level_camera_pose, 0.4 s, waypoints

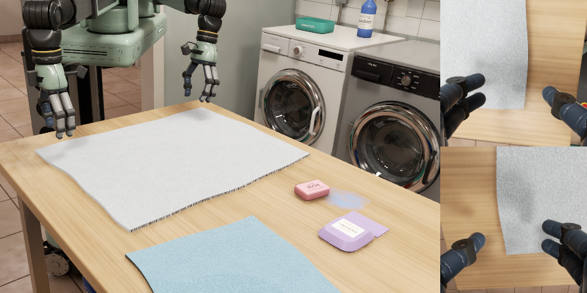R -353 396 931, 3 100 -2, 67 -4 -74, 60, tips 0 -39 145, 12 38 147, -12 38 147. L -48 394 1209, -14 96 -22, -67 7 74, 61, tips 0 40 145, 12 -38 147, -12 -38 147. Camera 452, 2 42 91, 100 -5 0
R412599483503600498567496426060t500500500i500500500m500500500 L488599552486596478433507574061t500500500i500500500m500500500

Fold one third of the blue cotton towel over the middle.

R412600482503600498567496426060 L489600552486596478433507574061
